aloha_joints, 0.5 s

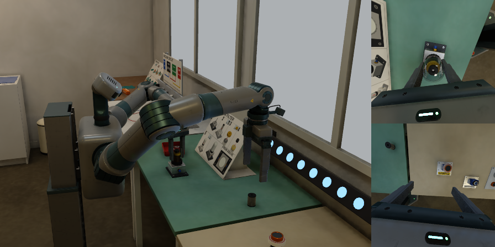R joints -21 133 28 85 129 -93 15, 541 -480 338, 0 0 -100, 0 -100 0, 128. L joints 111 56 -104 135 -79 84 11, 430 253 90, 0 0 -100, -92 -40 0, 56. Torso joints 552. Base. Camera 39 -1575 890, 22 92 -31, 97 -23 0
[1.943, 0.973, -1.813, 2.363, -1.383, 1.467, 0.199, 0.44, -0.369, 2.320, 0.493, 1.489, 2.257, -1.627, 0.264, 1.00, 0.552, 0.000, 0.000, 0.000]

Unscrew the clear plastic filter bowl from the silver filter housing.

[2.015, 0.963, -1.883, 2.362, -1.361, 1.437, 1.415, 0.36, -0.366, 2.319, 0.493, 1.490, 2.256, -1.628, 0.264, 1.00, 0.551, 0.000, 0.000, 0.000]
